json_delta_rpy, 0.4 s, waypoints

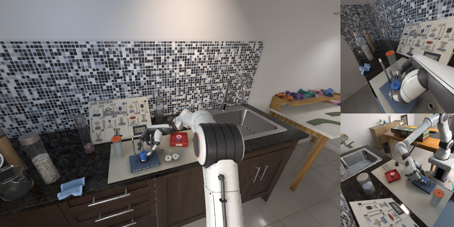R 641 139 85, -41 59 -70, 82 58 0, 29, tips 21 32 177, 22 101 178, 9 62 106, -14 57 94, -30 55 85. Camera 31 135 618, 86 -20 -46, -23 -97 0

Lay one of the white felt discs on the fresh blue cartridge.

{"arm": {"position": {"x": -0.3, "y": -7.1, "z": 127.6}, "rotation": {"roll": -0.1, "pitch": 0.0, "yaw": -0.8}, "thumb": {"thumb_x": -0.2, "thumb_y": 0.0, "thumb_z": 0.0}, "index": {"index_x": -0.1, "index_y": -0.8, "index_z": 0.0}, "middle": {"middle_x": -0.1, "middle_y": 0.2, "middle_z": 0.4}, "ring": {"ring_x": -0.1, "ring_y": 0.0, "ring_z": 0.2}, "little": {"little_x": 0.2, "little_y": 0.0, "little_z": 0.1}}}
